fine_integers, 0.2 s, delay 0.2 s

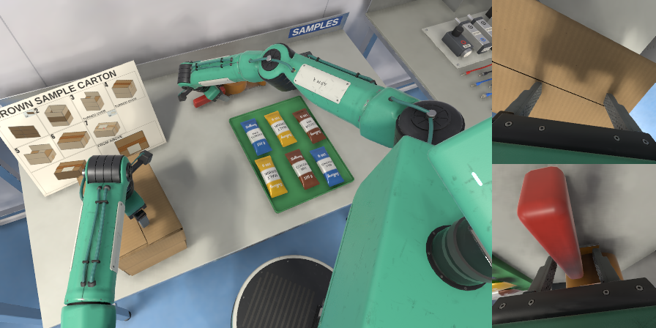R 630 -579 21, -34 -51 -79, 83 -55 0, 58. L 626 4 206, 0 0 -100, -92 39 0, 100. Base. Camera 296 197 1051, 11 -45 -88, -92 -38 7
63014,-57935,2136,23868,12826,-8301,5780,62593,387,20595,-17363,26130,30,10001,0,0,0

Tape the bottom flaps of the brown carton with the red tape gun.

63029,-57917,2137,23878,12838,-8315,0,62564,428,20296,-17351,26157,56,10001,4,5,-1
